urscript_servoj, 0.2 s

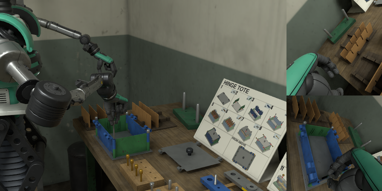R joints 49 57 -71 125 56 -51 10, 367 -71 159, 2 0 -100, 55 84 1, 4, tips 15 35 124, 24 55 125, 6 54 125, -10 42 56, -22 42 51. L joints 41 101 -62 111 93 -31 -3, 404 443 202, 0 0 -100, -97 22 0, 31, tips 15 -24 124, 23 -70 125, 6 -70 125, -10 -40 66, -21 -39 59. Torso joints 418. Base. Camera 208 -1320 664, 21 93 -31, 98 -22 0
servoj([0.8559, 1.0011, -1.2436, 2.1846, 0.9792, -0.8931, 0.1714]) # right
rq_move(245) # right
set_thumb([0.015, 0.035, 0.124]) # right
set_index([0.024, 0.055, 0.125]) # right
set_middle([0.006, 0.054, 0.125]) # right
set_ring([-0.010, 0.042, 0.056]) # right
set_little([-0.022, 0.042, 0.051]) # right
servoj([0.7231, 1.7666, -1.0874, 1.9292, 1.6204, -0.5372, -0.0504]) # left
rq_move(173) # left
set_thumb([0.015, -0.024, 0.124]) # left
set_index([0.023, -0.070, 0.125]) # left
set_middle([0.006, -0.070, 0.125]) # left
set_ring([-0.010, -0.040, 0.066]) # left
set_little([-0.021, -0.039, 0.059]) # left
set_torso([0.418])
set_base([0.000, 0.000, 0.0000])

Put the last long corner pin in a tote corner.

servoj([0.8519, 1.0001, -1.2455, 2.1804, 0.9756, -0.8883, 0.1697]) # right
rq_move(255) # right
set_thumb([0.016, 0.047, 0.119]) # right
set_index([0.022, 0.047, 0.122]) # right
set_middle([0.005, 0.047, 0.121]) # right
set_little([-0.021, 0.041, 0.051]) # right
rq_move(174) # left
set_index([0.023, -0.069, 0.125]) # left
set_ring([-0.010, -0.041, 0.066]) # left
